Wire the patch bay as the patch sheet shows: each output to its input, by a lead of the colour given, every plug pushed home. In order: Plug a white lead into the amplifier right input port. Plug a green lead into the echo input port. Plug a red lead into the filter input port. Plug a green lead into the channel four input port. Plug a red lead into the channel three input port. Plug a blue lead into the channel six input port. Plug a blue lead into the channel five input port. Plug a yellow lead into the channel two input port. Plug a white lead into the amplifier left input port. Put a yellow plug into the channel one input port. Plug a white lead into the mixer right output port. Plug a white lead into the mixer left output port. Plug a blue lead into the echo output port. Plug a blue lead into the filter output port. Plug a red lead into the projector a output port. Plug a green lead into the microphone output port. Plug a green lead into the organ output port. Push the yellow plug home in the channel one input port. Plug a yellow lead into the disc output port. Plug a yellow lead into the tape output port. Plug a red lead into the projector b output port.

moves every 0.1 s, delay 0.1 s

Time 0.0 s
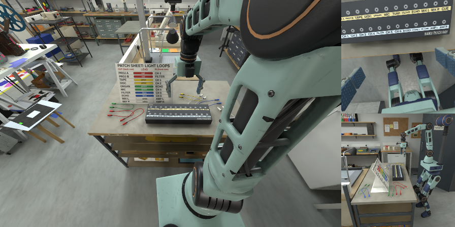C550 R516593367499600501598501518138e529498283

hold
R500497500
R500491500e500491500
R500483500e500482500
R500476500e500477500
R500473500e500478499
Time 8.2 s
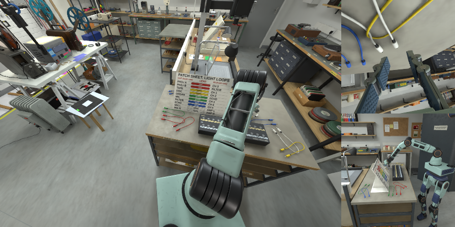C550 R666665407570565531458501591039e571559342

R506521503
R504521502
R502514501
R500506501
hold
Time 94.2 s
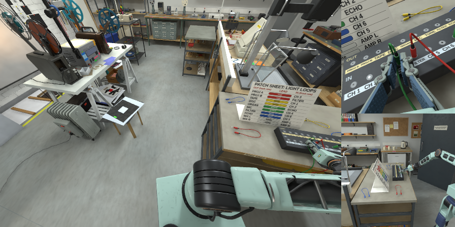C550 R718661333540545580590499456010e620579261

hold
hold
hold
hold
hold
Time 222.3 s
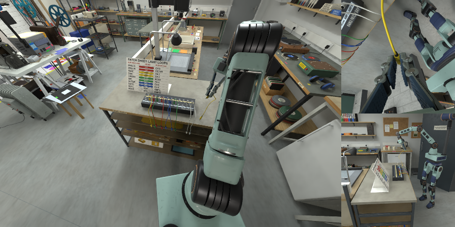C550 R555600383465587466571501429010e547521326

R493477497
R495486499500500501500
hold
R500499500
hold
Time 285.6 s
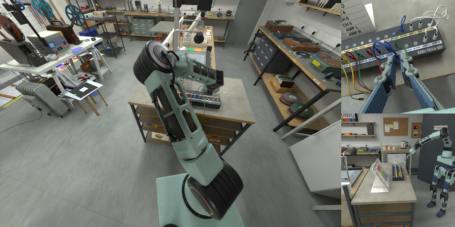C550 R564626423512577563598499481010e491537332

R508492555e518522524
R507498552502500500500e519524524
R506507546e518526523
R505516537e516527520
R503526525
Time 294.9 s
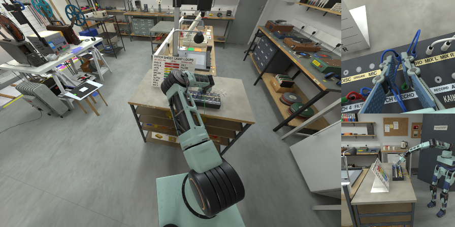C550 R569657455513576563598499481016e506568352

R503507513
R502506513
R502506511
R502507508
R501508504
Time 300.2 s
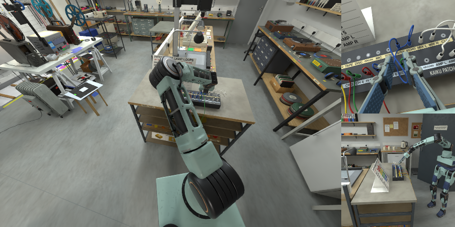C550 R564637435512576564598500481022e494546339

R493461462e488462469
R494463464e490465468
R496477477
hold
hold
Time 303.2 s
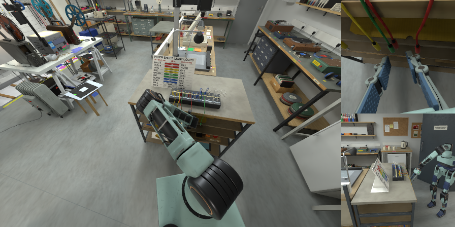C550 R529703405490581559599500516035e479583341

R500503521e507503505
R499501516e504503503
R499500509
hold
hold
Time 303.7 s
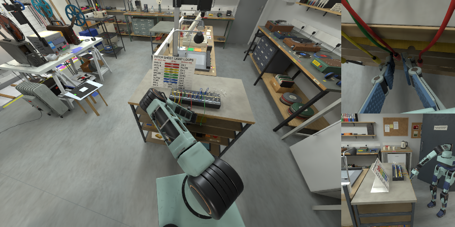C550 R528704412490581558599500516018e481583343

R500500499500500500481
hold
hold
hold
hold
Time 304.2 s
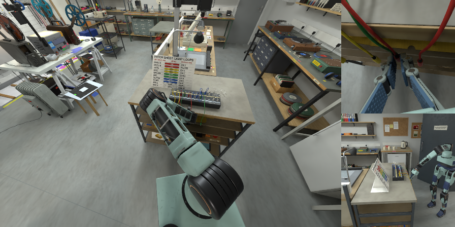C550 R528704411490581558599500516011e481583343

hold
hold
hold
R497493497503511500500
R495484494505522500500
R494473491505522499500e470476475
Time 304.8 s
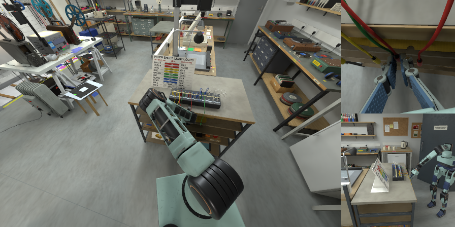C550 R528702411496579561600500505010e476580339

R496465492503517499500e477470477
R498456494502511500500e487460480
R499450495501507500500
R498447497
R495445499e510444481
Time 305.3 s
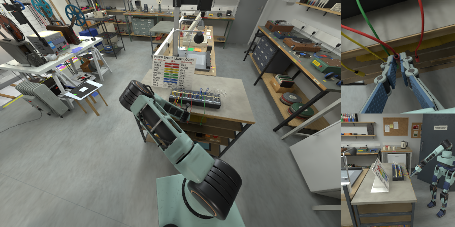C550 R526679407512576564598500481010e471556328

R493443502
R490443505
R487444509
R484448512
R483456518
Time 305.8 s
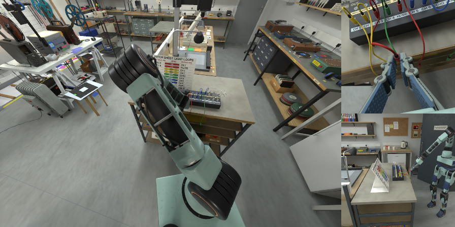C550 R521649409512576563598500481010e483526315

R483464525
R485474533
R487482540
R489490546
R490496551
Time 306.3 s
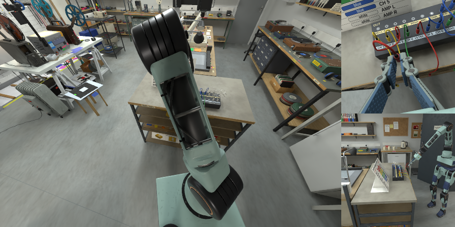C550 R513634426513576563598499481010e501520320

R491500552
R491502551
R491505548
R493509544e512532529
R495514539e509534527
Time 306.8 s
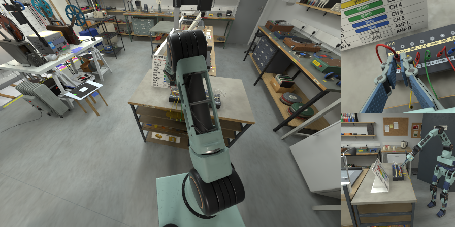C550 R508635453513577563598499481010e512534338

R498519533e505534524
R498524525e500532519
R499527518e498529515
R499529511e496526512
R500530507e496523509
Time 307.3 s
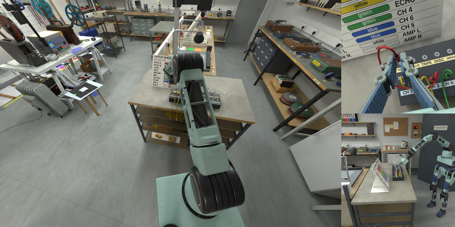C550 R507646467512577563598500481010e514551348

R500527504e495519507
R499523501e495515505
R499514500e496508503
Re498503501
hold
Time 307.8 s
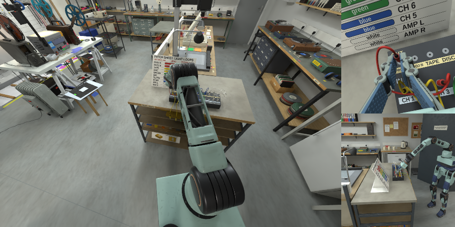C550 R507657469512576564598500482010e512557350

hold
hold
R501503499501500500500
R501505499502500500500
R500507499
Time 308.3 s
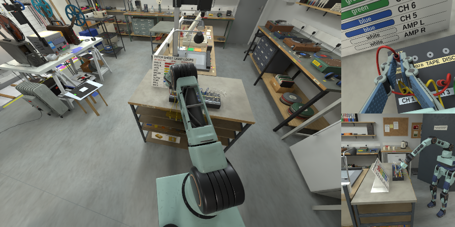C550 R508658468512576564598500481010e511557350

R499507500
R500506500
hold
hold
R500507500
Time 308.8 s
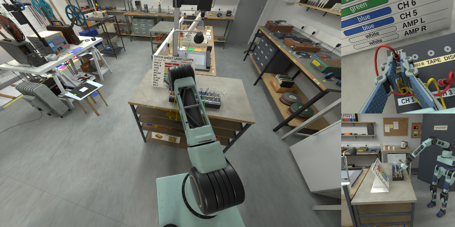C550 R507659469512575565598500482010e510558350

R500512499
R500515499
R500516499
R500516499
hold
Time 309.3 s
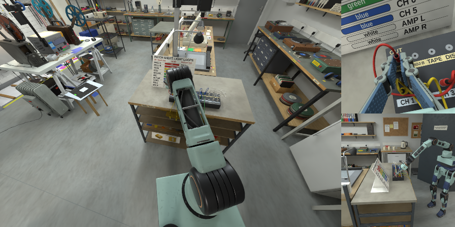C549 R507662469512574566598501482010e508560351

hold
R500506499
R499501499
R499500499
R499500499499500501514
R499500499500500501511
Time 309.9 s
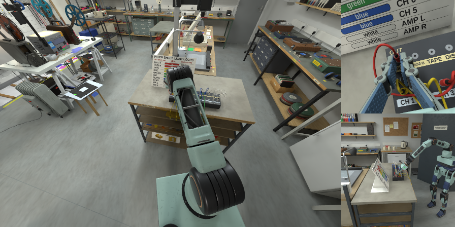C550 R507662468512575565598500481010e509560350

hold
hold
hold
hold
hold
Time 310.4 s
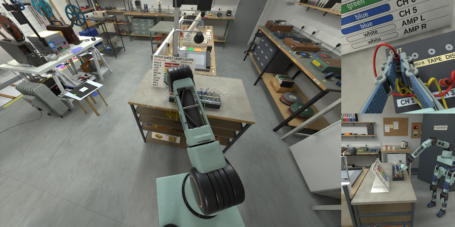C550 R507662468512575565598501481018e509560350

hold
R500499499
R499491493
R498482486
R496472478
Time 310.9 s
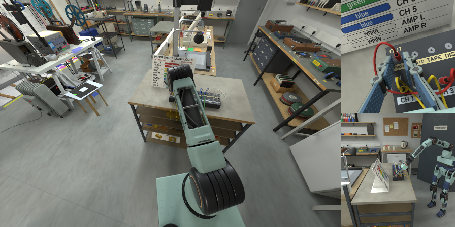C550 R507659466511575565598501482021e507554348

R495468471
R493463467
R493462464
R493461462
R492461461e500459465
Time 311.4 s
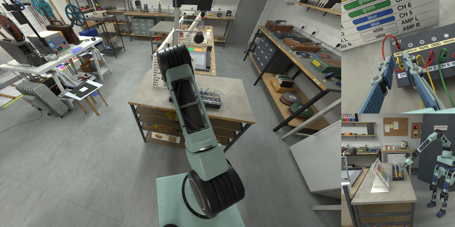C550 R503641449511574566598501482021e501532332

R492460461e504461463
R493463464
R495477477
hold
hold
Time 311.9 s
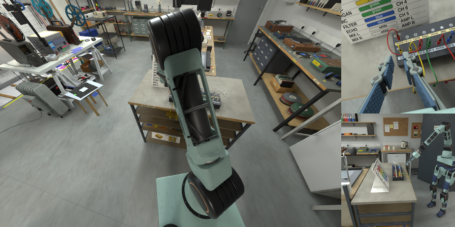C549 R500624433511574566598501482022e502518318

hold
R499510478498500500514
R499522457496500500500
R500527450496500500500
R502530454496500500500
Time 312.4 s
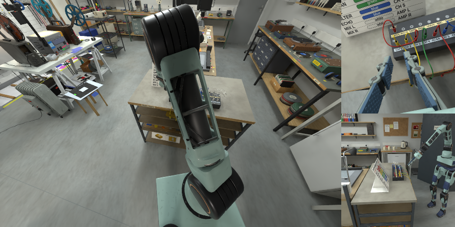C550 R500630422511577563598501482036e496516312

R505536459496500500500
R507539466497501499500
R511544473497501499500
R514546481
R519549487498500499500e462547514
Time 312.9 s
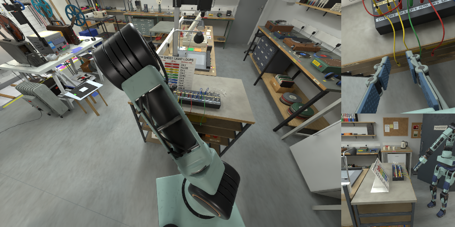C550 R504651403512580558598499481036e475529310

R519551491
R519553492499500499500
R521554493
R519552495499500499500e485559518
R517549498e491556516
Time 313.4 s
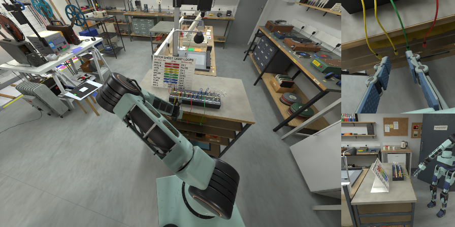C550 R515679398513581557598497481036e461560319

R515547499e496552515
R515545501e501548514
R512539508499500499500e504540513
R507531512
R503517509500500500500
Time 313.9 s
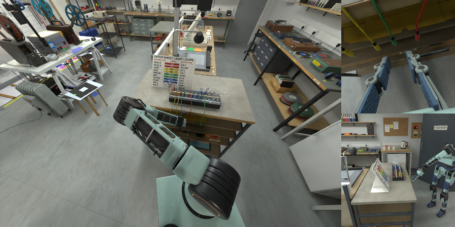C550 R522703401514582556598496482036e462583327

hold
hold
hold
R500501508501500500488
R500502516
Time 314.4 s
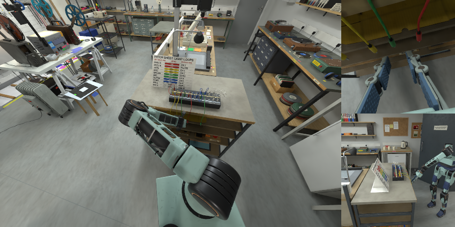C550 R522706402514582556598496481036e463585328

R501503517501500500500
R502502515501500500500
R502501513
R502500511
hold
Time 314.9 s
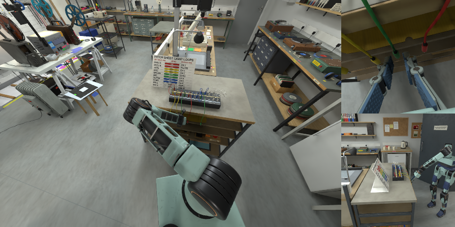C550 R523707411514581557598497481024e467586332

hold
hold
R500500501500500500476
hold
hold
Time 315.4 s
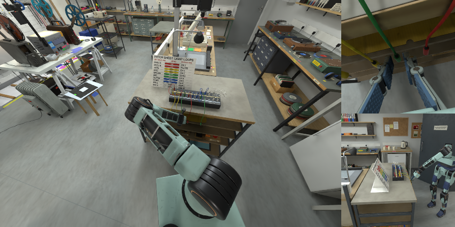C550 R523707412514581557598497481022e468585333

hold
hold
hold
hold
hold
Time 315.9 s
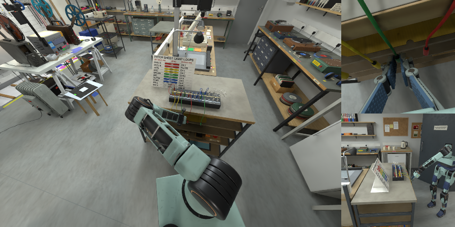C550 R523707412514581557598497481010e468585333

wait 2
R499482496503500501500e491495491
R499463493506500501500e483484483
R499451492505500501500e488469485
R499447495503500500500e496456488
R499444496501500500500e502446489
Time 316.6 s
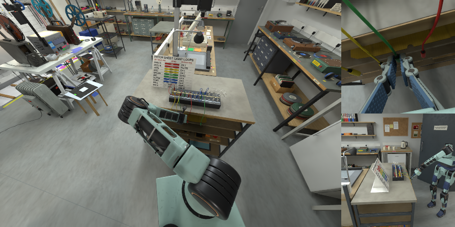C550 R523690409513577562598499481010e463573326

R500443497e508442488
R502441500e515439488
R506444503e521441488
R508444507e529441489
R510443511e538440488
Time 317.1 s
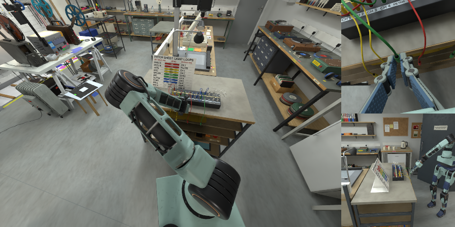C550 R524660409513577563598499481010e471542319

R513446515e547443490
R515450518e553450491
R514460519e550462495
R512472518e544475499
R510478518e537483501
